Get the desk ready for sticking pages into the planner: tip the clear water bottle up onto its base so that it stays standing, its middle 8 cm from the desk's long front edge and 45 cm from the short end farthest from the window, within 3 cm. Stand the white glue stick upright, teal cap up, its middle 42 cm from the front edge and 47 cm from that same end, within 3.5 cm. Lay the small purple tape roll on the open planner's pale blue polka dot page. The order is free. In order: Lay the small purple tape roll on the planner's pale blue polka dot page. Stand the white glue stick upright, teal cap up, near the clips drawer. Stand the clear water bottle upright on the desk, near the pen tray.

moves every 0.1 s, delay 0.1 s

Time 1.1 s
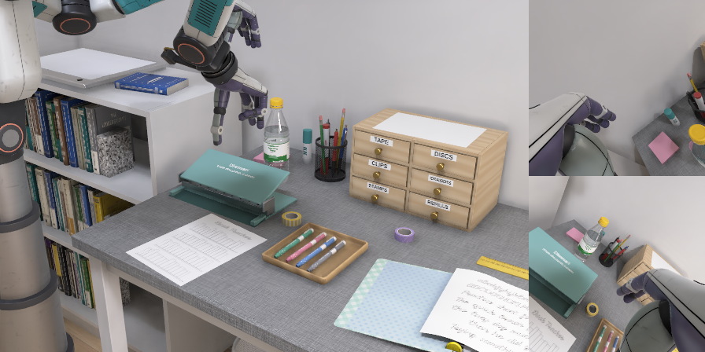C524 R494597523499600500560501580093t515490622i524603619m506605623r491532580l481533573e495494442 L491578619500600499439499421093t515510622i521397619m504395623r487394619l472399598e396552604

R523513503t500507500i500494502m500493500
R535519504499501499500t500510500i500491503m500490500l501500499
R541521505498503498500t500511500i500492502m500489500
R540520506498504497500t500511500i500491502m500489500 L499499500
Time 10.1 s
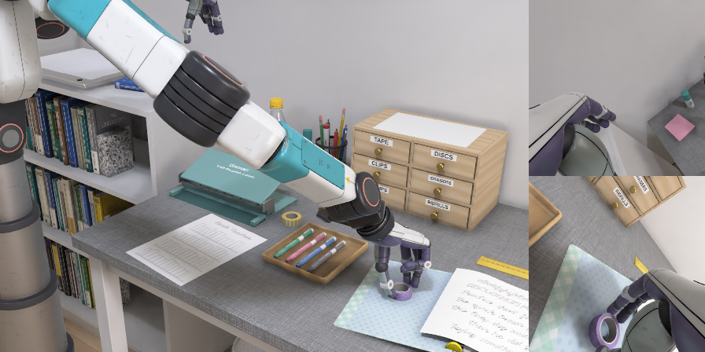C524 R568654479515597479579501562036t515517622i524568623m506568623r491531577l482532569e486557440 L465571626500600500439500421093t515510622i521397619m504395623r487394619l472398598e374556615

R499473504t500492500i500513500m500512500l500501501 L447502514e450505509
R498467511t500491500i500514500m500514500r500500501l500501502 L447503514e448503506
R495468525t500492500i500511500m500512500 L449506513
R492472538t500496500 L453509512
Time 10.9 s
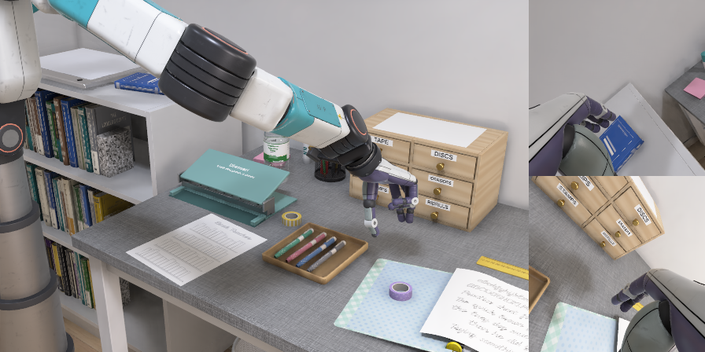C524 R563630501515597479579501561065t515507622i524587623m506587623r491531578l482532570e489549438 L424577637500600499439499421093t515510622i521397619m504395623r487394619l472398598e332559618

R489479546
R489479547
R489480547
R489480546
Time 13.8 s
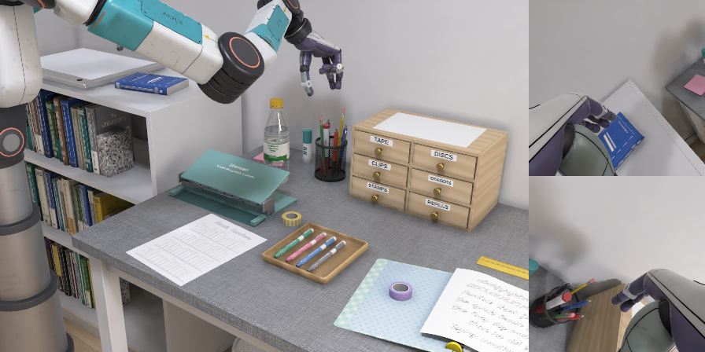C524 R540597598515597479579501562064t515508622i524587623m506587623r491531578l482532570e491566514 L424578637500600499439499421093t515510622i521397619m504395623r487394619l472398598e333561619

R500498500e504510502 Le505510505
Re505511502 Le506511506
Re505513503 Le506512506
Re504513503 Le507512506
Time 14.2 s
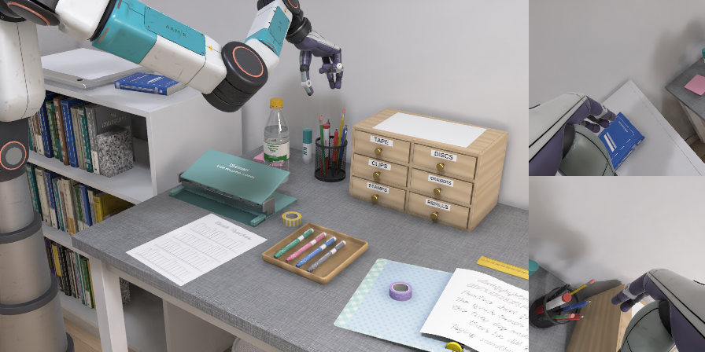C524 R540597598515597479579501562064t515508622i524587623m506587623r491531578l482532570e492572515 L424577637500600499439499421093t515510622i521397619m504395623r487394619l472398598e335566621

Re505513503 Le507511506
Re505513503 Le508512506
Re505513504 Le508512506
Re505513504 Le508511506
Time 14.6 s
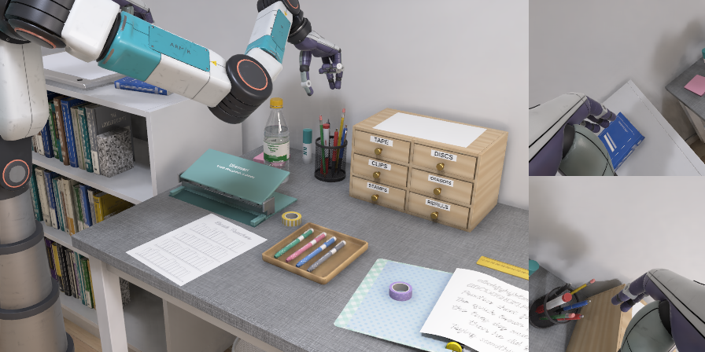C524 R540597599515597479579501562064t515508622i524587623m506587623r491531578l482532570e495577517 L424577637500600499439499421093t515510622i521397619m504395623r487394619l472398598e339572624

Re505513504 Le508511506
Re505512505 Le509511506
Re505512505 Le509511506
Re505512505 Le509511506
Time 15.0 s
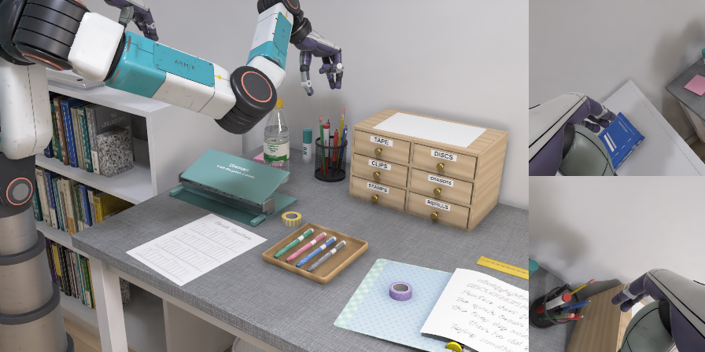C524 R540597598515597479579501562064t515508622i524587623m506587623r491531578l482532570e496582518 L424577637500600499439499421093t515510622i521397619m504395623r487394619l472398598e341575626

Re504512505 Le509510506
Re504510504 Le507508505
R499500500e503508504 L499500499e505506504
Re502506503 Le504505503
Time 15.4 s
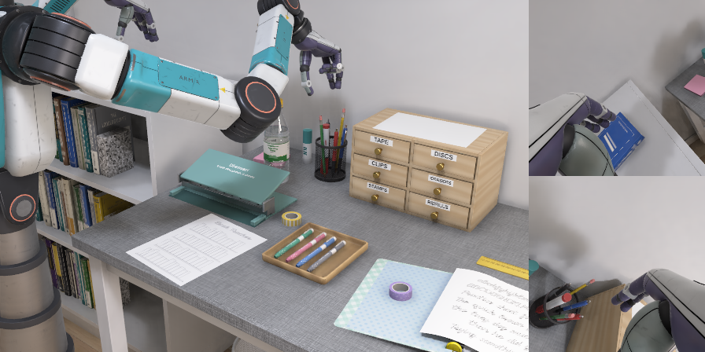C524 R540597598515597479579501562064t515508622i524587623m506587623r491531578l482532570e498587520 L424577637500600499439499421093t515510622i521397619m504395623r487394619l472398598e346580629

L500501500
R500500499e501503501 Le503503501
hold
R500501500 L500500499
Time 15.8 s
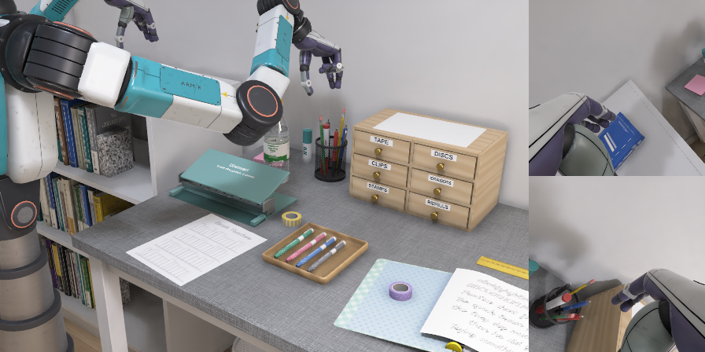C524 R540597598515597479579501562064t515508622i524587623m506587623r491531578l482532570e499588521 L424577637500600499439499421093t515510622i521397619m504395623r487394619l472398598e347581630

hold
hold
hold
R497498510i499502500m500499500
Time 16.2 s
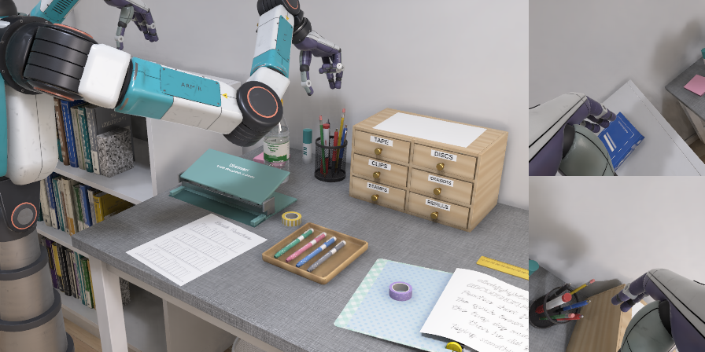C524 R540597598515597479579501562064t515508622i524587623m506587623r491531578l482532570e499589521 L424577637500600499439499421093t515510622i521397619m504395623r487394619l472398598e347581630

R494497522t500504500i499499500m500496500
R492505532500500499500t500505500i500498500
R492516536500499498500
R490523537500498498500i500497500
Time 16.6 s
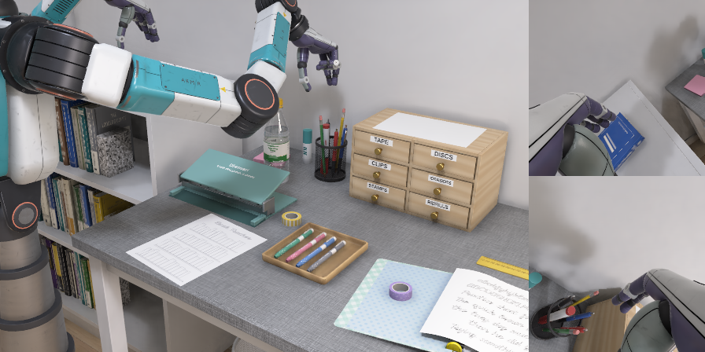C524 R539598607515597479579501561059t515510622i523586623m506584623r491531578l482532570e496586529 L424578637500600499439499421093t515510622i521397619m504395623r487394619l472398598e347581630

R491526536500499497500t500498500i500502500
R494530535500499497500t500508499i499497500m500494499r500500498l501500499
R495532534t500499500i500501500m500499500r500500499l500500501
R495531530t500500499i500498500
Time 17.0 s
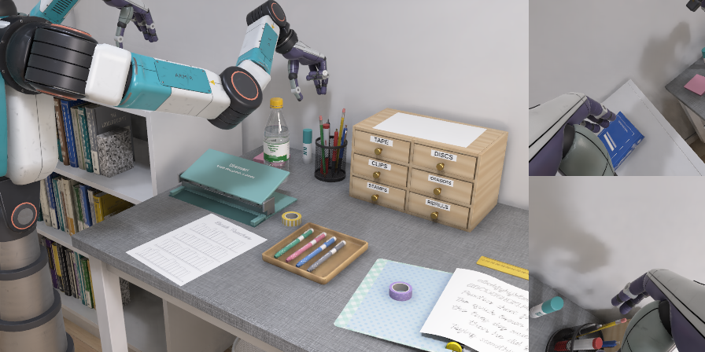C524 R535611626519596478577499563052t515515622i523584623m506580622r491531578l482532570e486586543 L424578637500600499439499421093t515510622i521397619m504395623r487394619l472398598e347581630

R496531526501499498500t500502500i500501500m500499500l500500501 L499499499
R498530520t501515497i500494500m500493499r500499496l501500497 L498500500
R498526514t500499500i500500499m500501500r499500500l501500500 L498500501
R499514507i500499499r500500501
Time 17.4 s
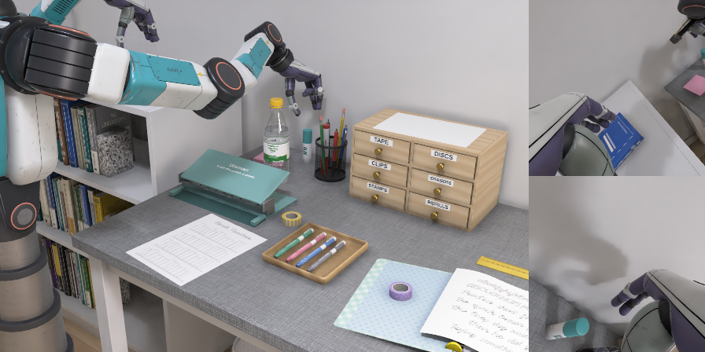C524 R534623635520596479577498564048t515518622i523583623m506579622r491531577l482532570e479584550 L424578637500600499439499421093t515510622i521397619m504395623r487394619l472398598e347581630

Ri500502500
R500500500
Rm500501500 L500500500
R500502500
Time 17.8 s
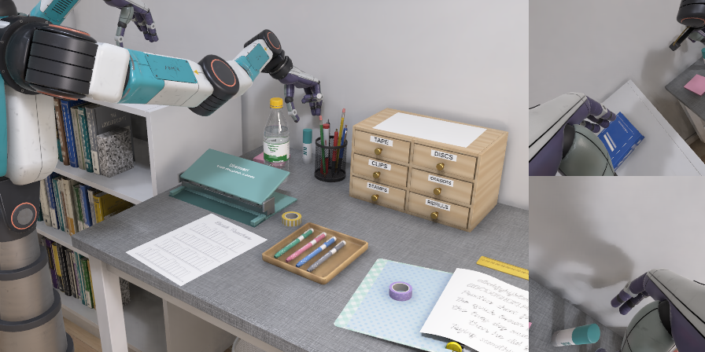C524 R533627637521596479577497564054t515513622i523583623m506582623r491531579l482532570e477583552 L424578637500600499439499421093t515510622i521397619m504395623r487394619l472398598e347581630

R501510498
R501519497
R502524497
R503524498
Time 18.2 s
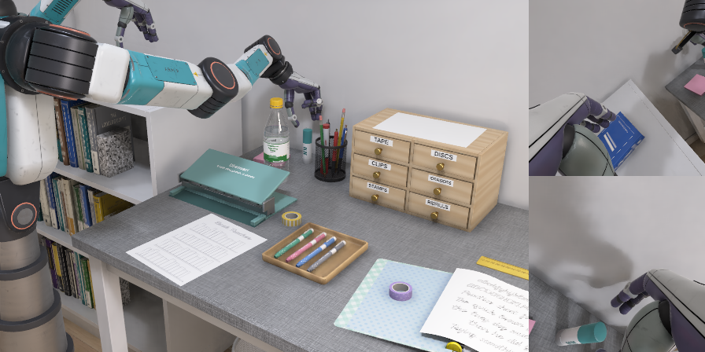C524 R534633636520596479577497564054t515513622i523583623m506582623r491531579l482532570e476585552 L424578637500600499439499421093t515510622i521397619m504395623r487394619l472398598e347582630

R502521498
R501516498
R501508499
L499499499
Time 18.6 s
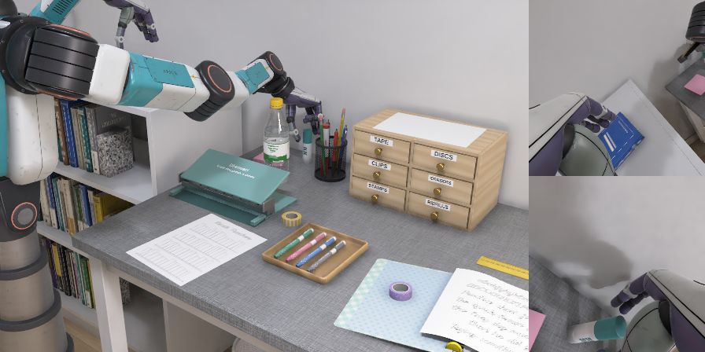C524 R534641636520596479577498564054t515513622i523583623m506582623r491531579l482532570e474586553 L424578637500600499439499421093t515510622i521397619m504395623r487394619l472398598e347582630

hold
hold
hold
hold
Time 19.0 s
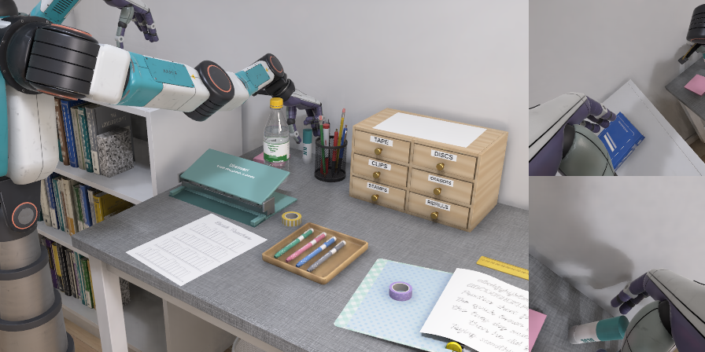C524 R535641636521596479577497564054t515513622i523583623m506582623r491531579l482532570e475586553 L424578637500600499439499421093t515510622i521397619m504395623r487394619l472398598e347581630

R499499496
R498498495 L499499497
R498499498 L499500500
R498499502
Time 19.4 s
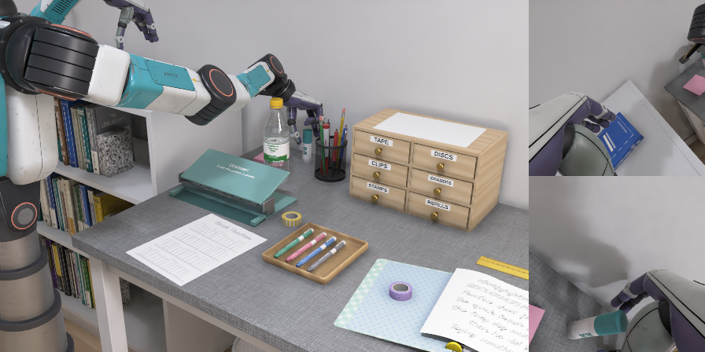C524 R535641634521596479577497564054t515513622i523583623m506582623r491531579l482532570e476589550 L424578636500600499439499421093t515510622i521397619m504395623r487394619l472398598e347582630

R499499502
R499499501
Rt500501500i500501500m500498500
Rt500504500i500497500m500495500
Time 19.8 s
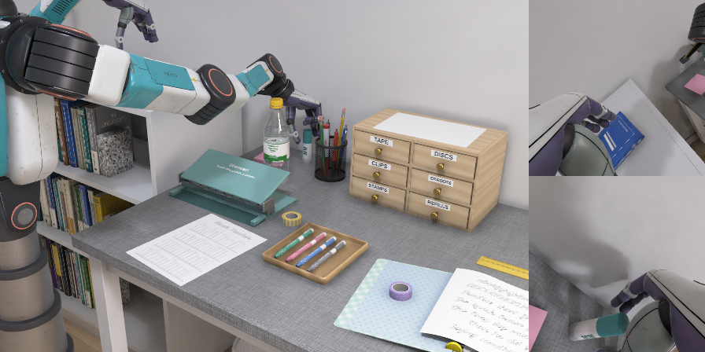C524 R534641635521596479577497564054t515513622i523583623m506582623r491531579l482532570e475588551 L423578637500600499439499421093t515510622i521397619m504395623r487394619l472398598e346582630

Rt500508500i500494500m500491500
R501499498t500510500i500491500m500489500 L501499499
R502499498t500508500i500492500m500489500 L501499499
Rt500505500i500492500m500489500
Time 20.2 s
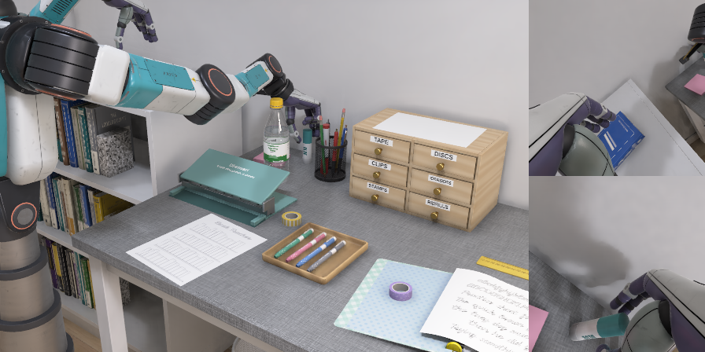C524 R534641635521596479577497564038t515521622i523576623m506572623r491531579l482532570e475588551 L424578637500600499439499421093t515510622i521397619m504395623r487394619l472398598e347582630

Rt500503500i500492500m500495500
Rt500505500i500492500m500496500 L500499500
R499499500t500508500i500493499m500498500
Rt500504500
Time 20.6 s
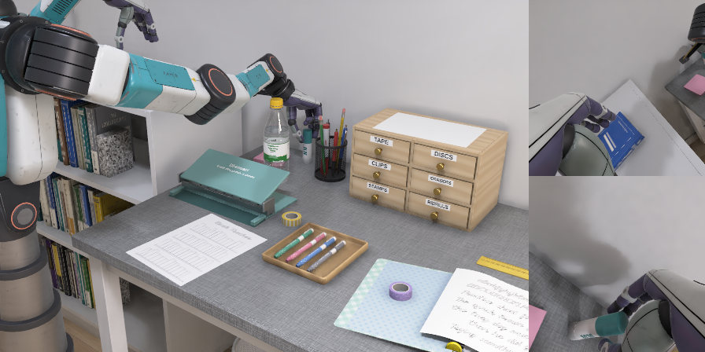C524 R534641635521596479577497564024t515526622i523567623m506564623r491531579l482532570e475588551 L424578637500600499439499421093t515510622i521397619m504395623r487394619l472398598e347581630

Rt500504500i500497500 L499500499
Rt501507497i499494499m500496498r500500498
Rt502521492i498487497m499490496r500499496l501500497
Rt504531486i497481495m499484493l502499496
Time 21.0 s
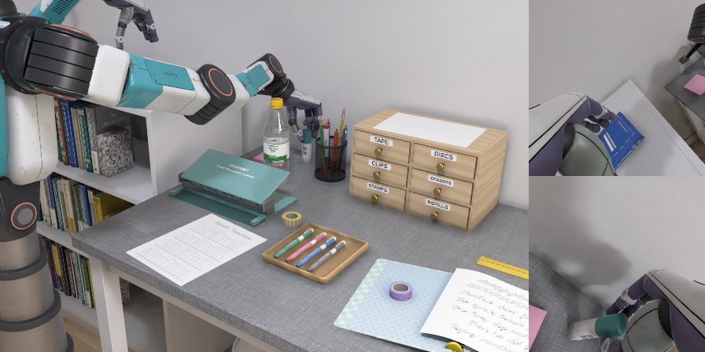C524 R534641635521596479577497564020t515529622i524565623m506563623r492531578l482532570e475588551 L424578637500600499439499421093t515510622i521397619m504395623r487394619l472398598e347582630

Rt504527488i498483495m499488495r500499496
Rt503519493i498486496m500493497r500499496l502499496
Rt502515494i499489497m500495498r500499496l501499496 L500499500
Rt502512496i499491498m500497499r500499496l501499496
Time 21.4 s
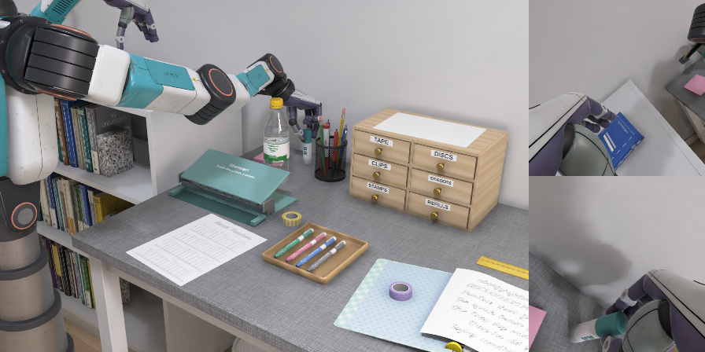C524 R535641635521596479577497564016t515531621i524564623m506560622r492530574l483531566e475588551 L424578637500600499439499421093t515510622i521397619m504395623r487394619l472398598e347582630

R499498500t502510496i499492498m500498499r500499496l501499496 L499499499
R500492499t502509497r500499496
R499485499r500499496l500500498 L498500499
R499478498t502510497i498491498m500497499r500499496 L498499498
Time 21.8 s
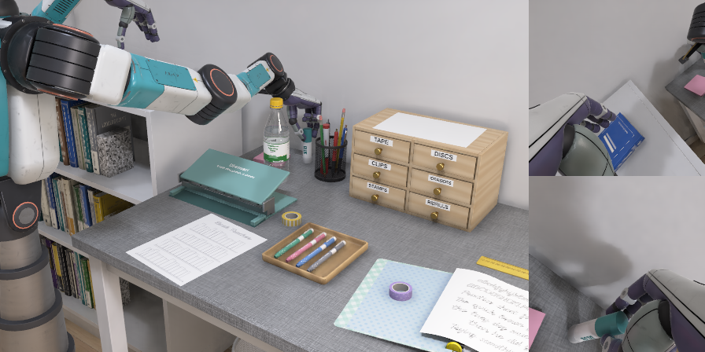C524 R535640636521596479577497564017t515530621i524564623m506561622r492529570l484530560e476588551 L424578637500600499439499421093t515510622i521397619m504395623r487394619l472398598e347582630

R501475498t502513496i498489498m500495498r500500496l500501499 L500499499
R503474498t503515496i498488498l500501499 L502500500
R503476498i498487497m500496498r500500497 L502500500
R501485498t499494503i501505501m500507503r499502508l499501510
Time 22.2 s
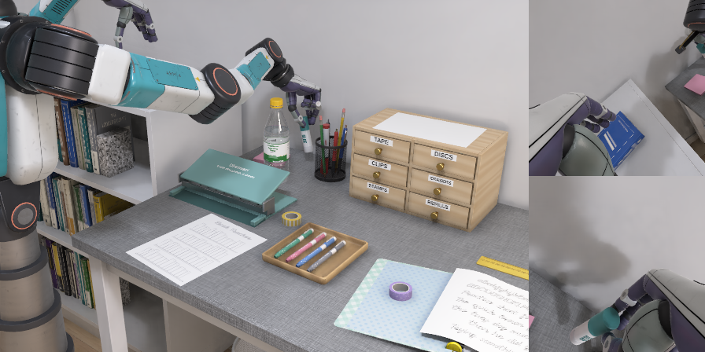C524 R534630635521596479577497564005t516538619i523558622m506556620r492528567l483530558e478587550 L424578637500600499439499421093t515510622i521397619m504395623r487394619l472398598e346582629

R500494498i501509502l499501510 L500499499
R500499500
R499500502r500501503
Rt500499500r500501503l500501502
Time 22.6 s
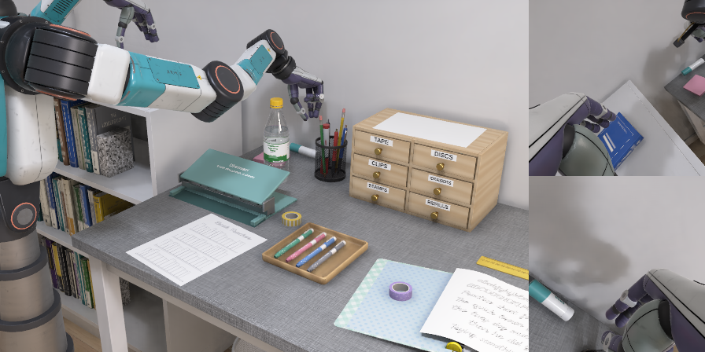C524 R535626634520596479577497564015t515533622i523563623m506563623r491530575l482531567e479585549 L424578637500600499439499421093t515510622i521397619m504395623r487394619l472398598e347582630

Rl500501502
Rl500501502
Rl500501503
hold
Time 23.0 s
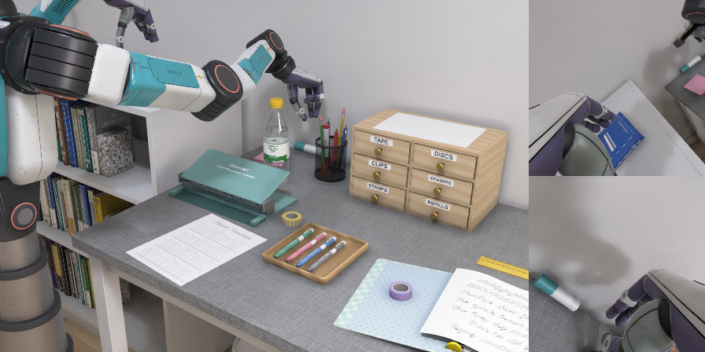C524 R535626634521596479577497564015t515532622i523563623m506563623r491531578l482532569e479585549 L424578637500600499439499421093t515510622i521397619m504395623r487394619l472398598e347582630

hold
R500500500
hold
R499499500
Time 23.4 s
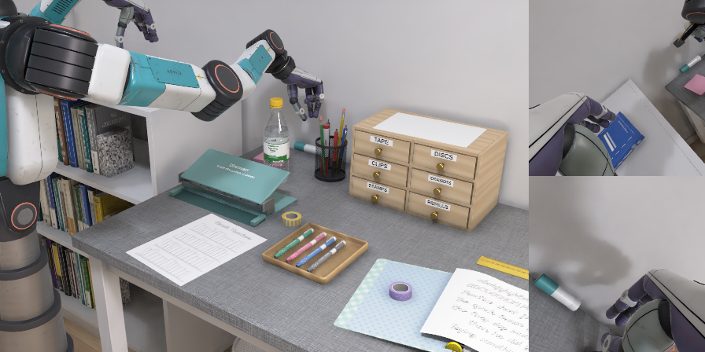C524 R535626635521596479577497564015t515532622i523563623m506563623r491531578l481532570e479585550 L424578637500600499439499421093t515510622i521397619m504395623r487394619l472398598e347582630

R498497499502503500500t500497500i500503500m500503500 L498495500501502498500
R497493498506508500500t500493500i500506500m500507500e505503495 L494488501504506495500e480491502
R496490498509512500500t500490500i500510500m500510500 L490485502507510492500e466490501
R494490499510514500500t500489500i500511500m500511500 L486489504507511490500e460498496
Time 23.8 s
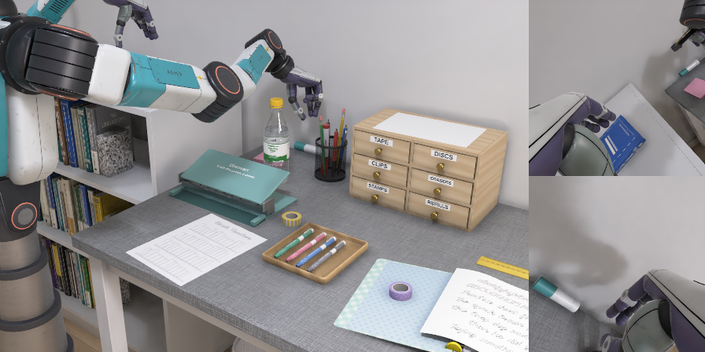C524 R534624634519597483582494557024t515528622i523567623m506567623r491531578l481532570e480587548 L423575637505600503434506425093t515510622i521397619m504395623r487394619l472398598e339579630

R494493501510515501500t500489500i500511499m500511500 L484495506506512490500
R494495503510515501500t500488500i500511500m500511500 L483500507507512490500e458511486
R494496503510514500500t500488500i500511500m500511500 L483503507507511490500e458515482
R494496503510514500500t500488500i500511500m500511500 L483506506507511490500e456512479
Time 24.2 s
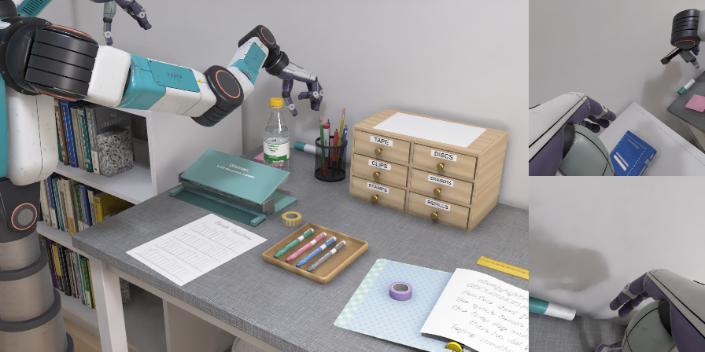C524 R531622635516599495592487536051t515515622i523581623m506581623r491531578l481532570e478588549 L416573641521597512424524440093t515510622i521397619m504395623r487394619l472398598e320583624

R495497503510514500500t500488500i500511499m500511500 L483509507507511491500
R495498503510514500500t500488500i500511498m500511500 L483513507507511491500
R494499504510514500500t500488500i500511498m500511500 L485516506507511490500
R495500504510514500500t500489500i500510497m500512500 L489519504507511491500
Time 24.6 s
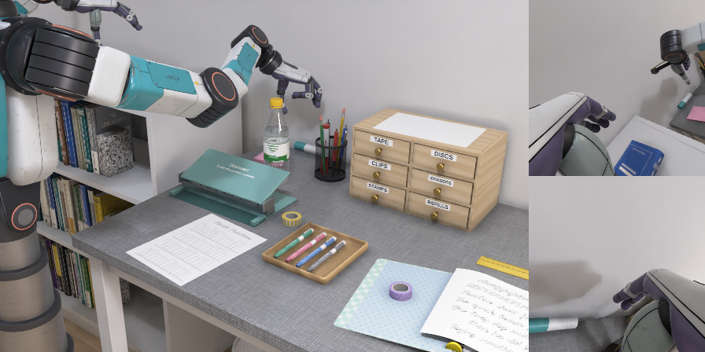C524 R529621637515599506597484516076t515502622i524593622m506593623r491531578l481532570e476589550 L410577644535592517420539454093t515510622i521397619m504395623r487394619l472398598e305585616

R495500505510514500500t500492500i500507498 L493518503505508493500
R495501505510514500500 L497509501
R495501505510514500500 L499502500
R494503504510514500500 L499500499500500500500
